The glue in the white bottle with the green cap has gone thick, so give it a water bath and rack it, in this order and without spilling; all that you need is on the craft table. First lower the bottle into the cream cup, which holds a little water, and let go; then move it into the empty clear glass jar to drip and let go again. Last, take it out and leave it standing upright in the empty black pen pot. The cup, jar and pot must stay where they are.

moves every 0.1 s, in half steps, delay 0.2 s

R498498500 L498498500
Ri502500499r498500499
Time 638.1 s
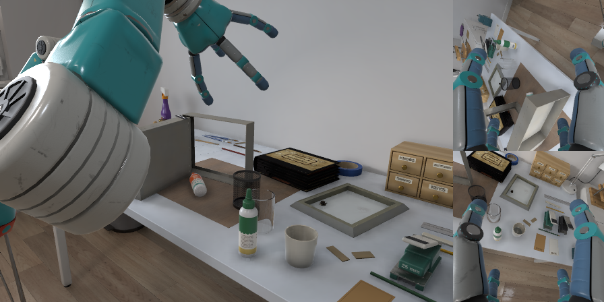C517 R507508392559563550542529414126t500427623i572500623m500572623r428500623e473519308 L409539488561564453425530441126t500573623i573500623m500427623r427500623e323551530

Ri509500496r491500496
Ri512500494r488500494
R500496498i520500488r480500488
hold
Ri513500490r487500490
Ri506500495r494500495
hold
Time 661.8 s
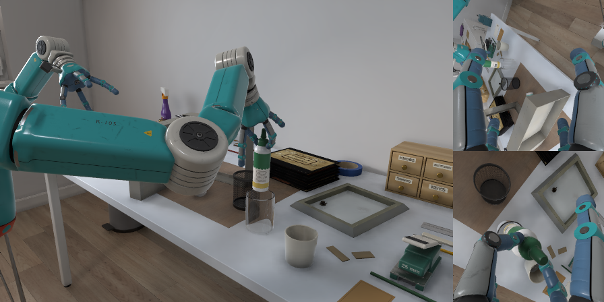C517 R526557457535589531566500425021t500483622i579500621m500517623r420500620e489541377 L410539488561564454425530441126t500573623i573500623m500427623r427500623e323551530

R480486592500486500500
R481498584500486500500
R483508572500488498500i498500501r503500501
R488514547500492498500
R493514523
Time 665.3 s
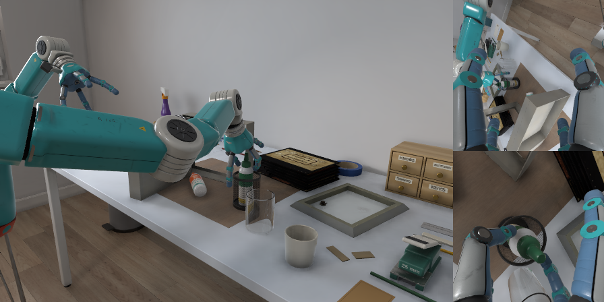C517 R518584487530589535577500436045t500470623i587500615m500529623r412500614e477546401 L410539488561564453425530441126t500573623i573500623m500427623r427500623e324551530

R495466495t500485500i504500497m500516500r496500497
R493452491i502500499
R488438484
R483426478
R477424471e515486480
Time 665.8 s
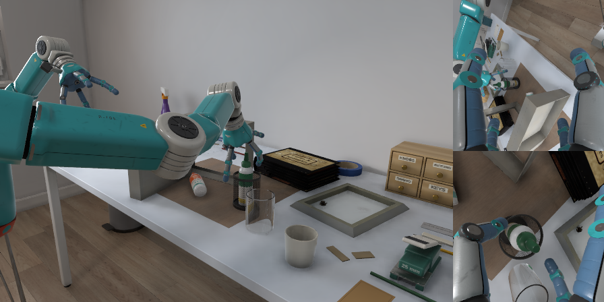C517 R517577486530589535577500436075t500455623i597500608m500544623r404500609e479544400 L410539488561564453425530441126t500573623i573500623m500427623r427500623e324551530

R474426466
R474436464
R476448469
R479460475
R484472484
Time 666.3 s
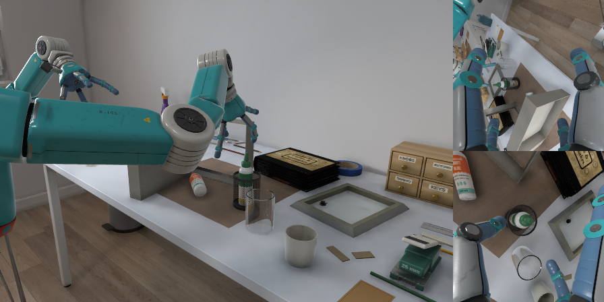C517 R512558478530589535577500436078t500454623i596500609m500546623r403500608e483539394 L409539488561564453425530441126t500573623i573500623m500427623r427500623e324551530

R489484491
R497492496
hold
hold
hold
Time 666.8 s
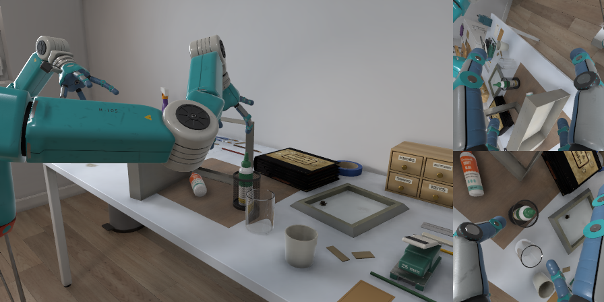C517 R508552474530589535577500436078t500454623i596500609m500546623r403500608e485538391 L409539488561564453425530441126t500573623i573500623m500427623r427500623e324551530

hold
hold
hold
hold
R498496498
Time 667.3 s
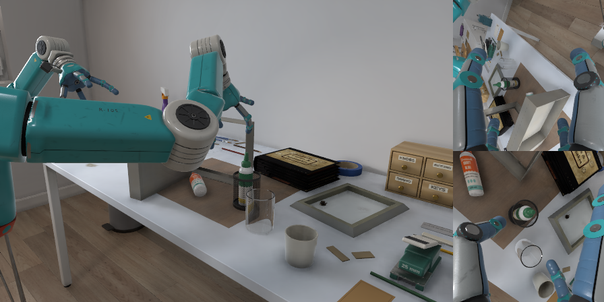C517 R508552474530589535577500436078t500454623i596500609m500546623r403500608e485538391 L410539488561564453425530441126t500573623i573500623m500427623r427500623e324551530

hold
hold
hold
hold
hold
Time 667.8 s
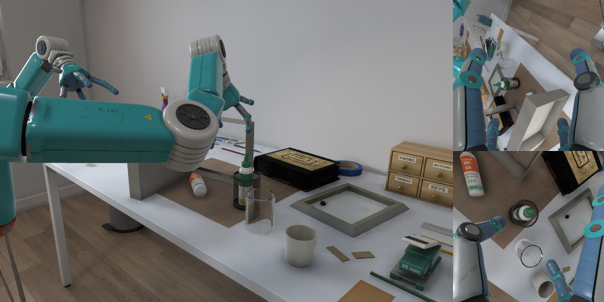C517 R508552474529589535577500436078t500454623i596500609m500546623r403500608e485538391 L409539488561564453425530441126t500573623i573500623m500427623r427500623e324551530

hold
hold
hold
